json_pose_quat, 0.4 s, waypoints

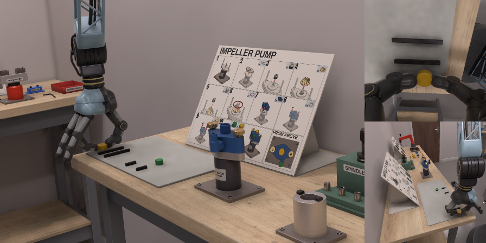R 480 -3 865, 0 0 -100, -96 -27 0, 23, tips 0 -26 157, 30 115 165, 0 20 159, -30 113 167. Base. Camera 224 -1652 1334, 28 93 -24, 95 -31 -8
{"arm": {"position": [0.480, -0.003, 0.865], "rotation": [0.001, 0.797, -0.604, 0.001], "gripper": 0.023, "thumb": [0.000, -0.026, 0.157], "index": [0.030, 0.115, 0.165], "middle": [0.000, 0.020, 0.159], "ring": [-0.030, 0.113, 0.167]}, "base": [0.000, 0.000, 0.000]}

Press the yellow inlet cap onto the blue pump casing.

{"arm": {"position": [0.481, -0.003, 0.879], "rotation": [0.000, 0.797, -0.604, 0.001], "gripper": 0.008, "thumb": [0.000, -0.019, 0.155], "index": [0.030, 0.101, 0.173], "middle": [0.000, 0.010, 0.155], "ring": [-0.030, 0.104, 0.172]}}
